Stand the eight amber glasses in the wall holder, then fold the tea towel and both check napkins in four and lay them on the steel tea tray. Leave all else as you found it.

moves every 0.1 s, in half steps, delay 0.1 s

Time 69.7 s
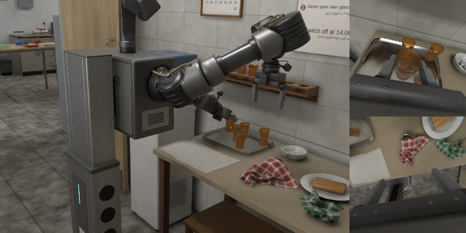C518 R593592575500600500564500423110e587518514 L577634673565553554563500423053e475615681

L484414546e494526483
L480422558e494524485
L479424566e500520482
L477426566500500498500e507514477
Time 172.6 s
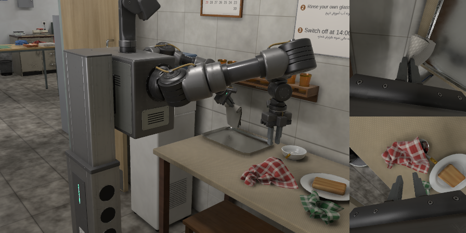C518 R602631570500600500594500533024e595537514 L584631709555570545446571455005e488560688

L499520496
L497532496496500503500
L493542495495498505500
L489544490493498507500
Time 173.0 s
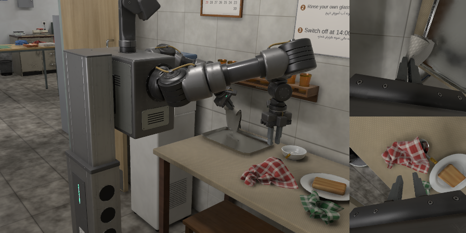C518 R602631570500600500594500533024e595537514 L583638708553573543444568453005e489563688

L486546486493500509500
L480544483493500509500
L476542483493500509500
L476540481493500509500
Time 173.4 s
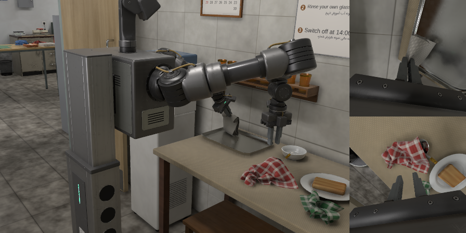C518 R602631570500600500594500533024e595537514 L579647704548579539439562450005e489568687

L476540481491500509500
L477540479490500511500e503512496
L475540478490498511500e505512495
L477534479490498511500e505512495
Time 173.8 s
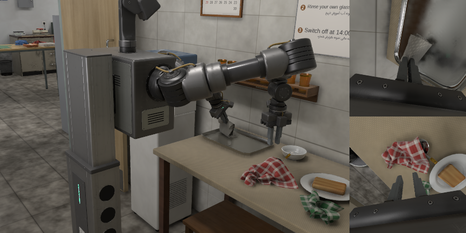C518 R602631570500600500594500533024e595537514 L574655700542584535435554446005e490571686

L478532481490500511500e505514495
L480526483490500511500e503510494
L480526481490500513500e503512492
L480526481488500513500e507510491
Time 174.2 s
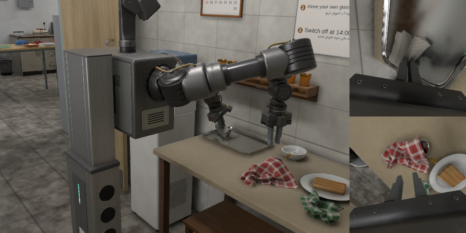C518 R602631570500600500594500533024e595537514 L570661696535589529431545443005e490573685

L478528481488500513500
L478524483490500513500
L478524483490500511500
L484520486493500509500
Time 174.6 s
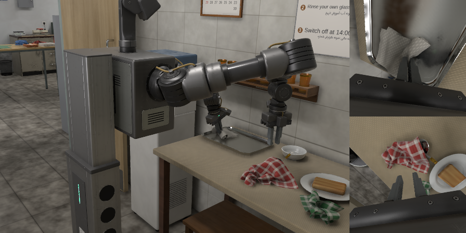C518 R602631570500600500594500533024e595537514 L565667693527594522428535440005e491576684

L487514488493500507500
L493506493
hold
hold
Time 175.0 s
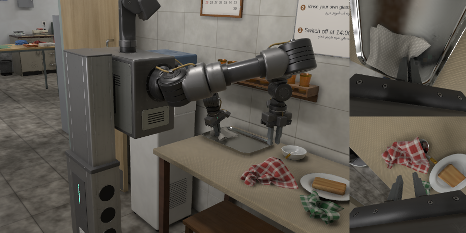C518 R602631570500600500594500533024e595537514 L564669691524595519427531439005e492577683

L500500500
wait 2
L500500500500500502520
hold
L500500500500500500500
hold
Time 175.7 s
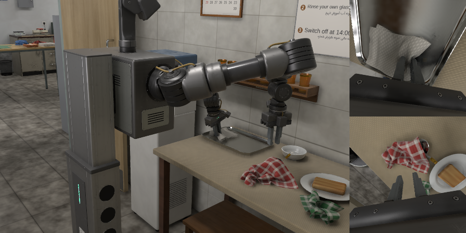C518 R602631570500600500594500533024e595537514 L564669691523595519426530440021e492577683

L498498500500500500520
hold
L500498500
hold
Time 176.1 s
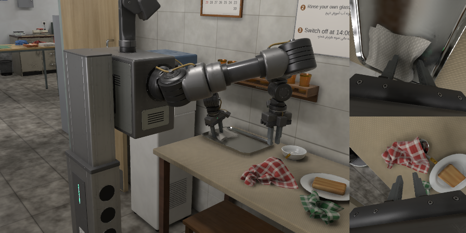C518 R602631570500600500594500533024e595537514 L564669691524595519426531440045e492577683

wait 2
L496490497
L491482493
L485472488
L480466483500500500497
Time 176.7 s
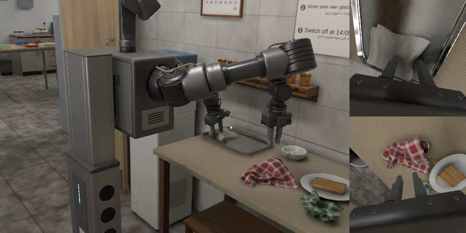C518 R602631570500600500594500533024e595537514 L563666690524595520426531440045e491574685

L479456479498500502507
L477450473495500505490
L476444467492498511495
L474440464490500511492
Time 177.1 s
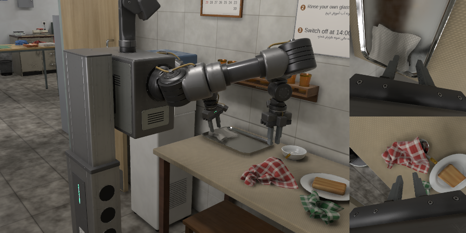C518 R602631570500600500594500533024e595537514 L558657685522596518426528439042e488568688

L476444465490500511500e500456500
L480452471493500509490
L485464478495500507500
L490476485495500505500e500474498
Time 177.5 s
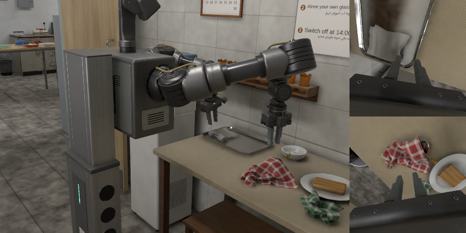C518 R602631570500600500594500533024e595537514 L554647680516598513425521438032e488561688

L493488493
L498496498
hold
hold
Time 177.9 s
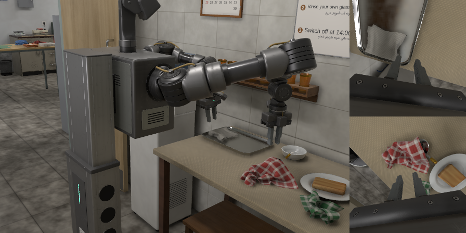C518 R602631570500600500594500533024e595537514 L552644677513598511424517437032e488558688

hold
R502500498500504500500
R504502497500508500504
R509504493500512498500
R511506491500518498500
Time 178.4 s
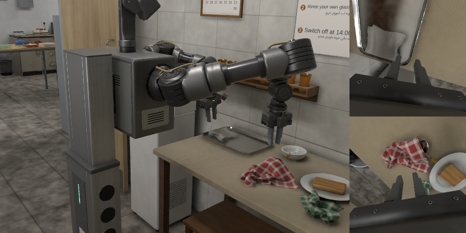C518 R603632569500600500595500530028e595538513 L552644678513598511424517437032e488558688

R515508490502524498500
R518510488502528498500
R520510485502532498500
R522510483502534498500
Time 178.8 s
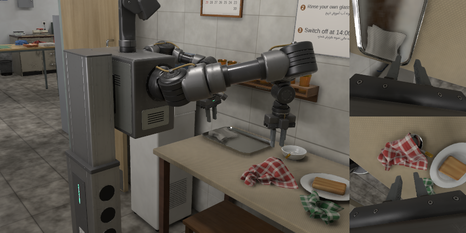C518 R606633567501600501599499512028e596540510 L552644677513598511424517437032e488558688

R524512483504536499500
R524512485504536499505
R522514485502536498500
R520516485502536498503e499506490
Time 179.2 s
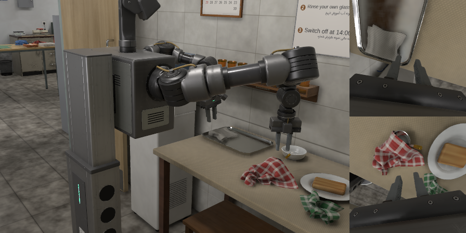C518 R611635564503600503599498490028e596543507 L552644677513598511424517437032e488558688

R520516487502536498500e500506488
R519518490502536498500
R522526489502536498500
R524536487504536499500e504534486
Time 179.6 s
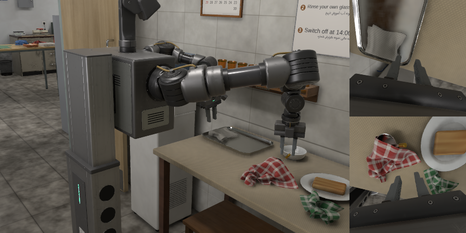C518 R616640561505600504592497461031e596546505 L552643677513598511424517437032e488558688

R524546489504536499500e506548489
R521554491504536499500
R519556494504534499500
R514552498504530499500
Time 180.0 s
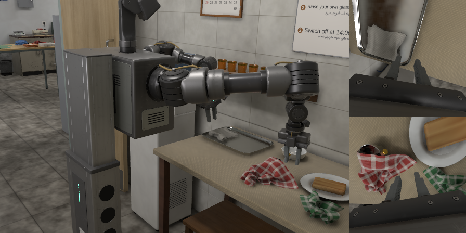C518 R621650559507600505578498438031e597555504 L552644677513598511424517437032e488558688

R510544497504526501500
R510536497504520501500
R508526499502516498500
R504518499502510498500
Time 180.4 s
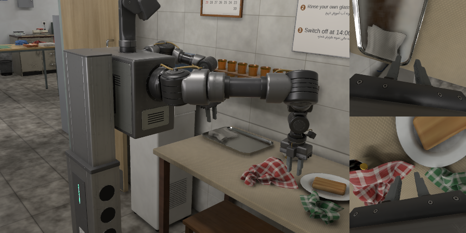C518 R623659558507600506566500425031e598561504 L552644678513598511424517437032e488558688

R502508500500506500500
R500502500500502500500
hold
hold
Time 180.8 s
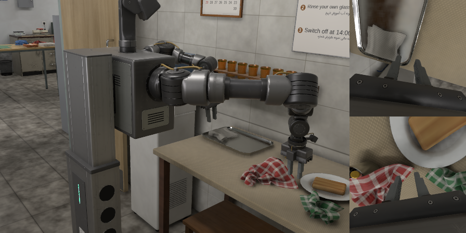C518 R623661558508600506564500423031e598561504 L552644678513598511424517437032e488558688

hold
R500506500
R502514502
R501526504
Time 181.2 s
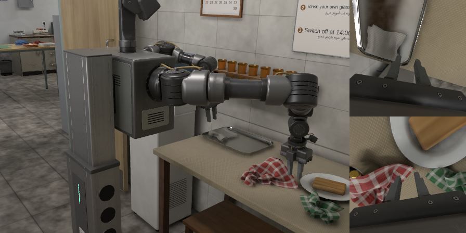C518 R623661558508599506564500423031e598562504 L552644677513598511424517437032e488558688

R501532504
R501536504
R499534504e502516514
R499528504502500498500e503512510
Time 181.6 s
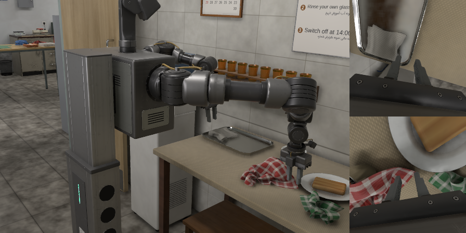C518 R624669559508600506564500423031e598566508 L552644677513598511424517437032e488558688

R499520504
R500512502
hold
hold
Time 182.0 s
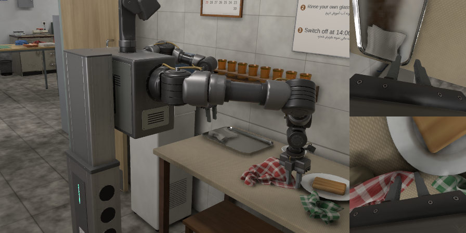C518 R624672560508599507564500423031e598567508 L552644678513598511424517437032e488558688

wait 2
R500502500
R500504500
R500506500
R500506500
R500506500
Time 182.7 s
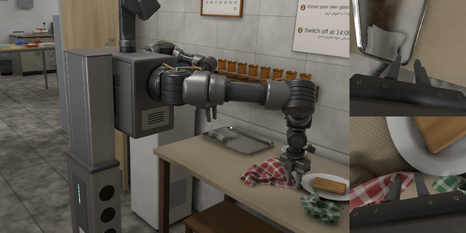C518 R624673560508599507564500423031e598568509 L552644677513598511424517437032e488558688

R500506502500500500496
hold
R498506502500500500492
R498506502
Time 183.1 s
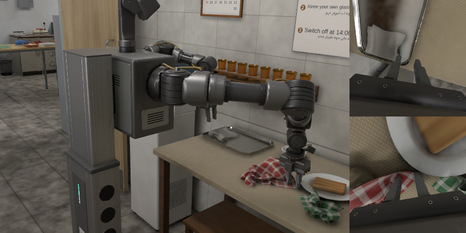C518 R624673560508599507564500423024e598568509 L552643677513598511424518437032e488558688

R498506502500500500495
R497506504
R498506502498500500496
R498506502
